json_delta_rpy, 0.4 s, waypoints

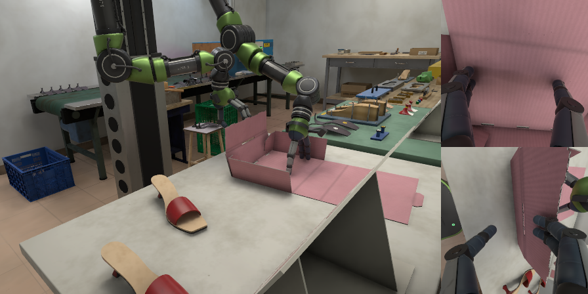R 367 44 917, 53 0 -85, 85 0 53, 61, tips 0 -39 145, 12 39 147, -12 39 146. L 582 68 816, 0 0 -100, 3 -100 0, 126, tips 0 75 146, 12 -74 147, -12 -74 146. Base. Camera 924 -817 1213, -56 76 -34, 81 58 -4

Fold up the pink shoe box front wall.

{"right": {"position": {"x": 30.8, "y": -4.3, "z": 6.0}, "rotation": {"roll": 0.3, "pitch": 2.6, "yaw": 0.2}, "grip": 0.50, "thumb": {"thumb_x": 0.0, "thumb_y": -0.1, "thumb_z": 0.4}, "index": {"index_x": 0.0, "index_y": 1.6, "index_z": 0.0}, "middle": {"middle_x": 0.0, "middle_y": 2.1, "middle_z": 1.0}}, "left": {"position": {"x": -2.4, "y": 0.6, "z": -5.8}, "rotation": {"roll": 0.1, "pitch": 0.3, "yaw": -0.1}, "grip": 0.93, "thumb": {"thumb_x": 0.0, "thumb_y": -2.7, "thumb_z": 1.4}, "index": {"index_x": 0.0, "index_y": 2.7, "index_z": 1.0}, "middle": {"middle_x": 0.0, "middle_y": 3.4, "middle_z": 1.5}}}
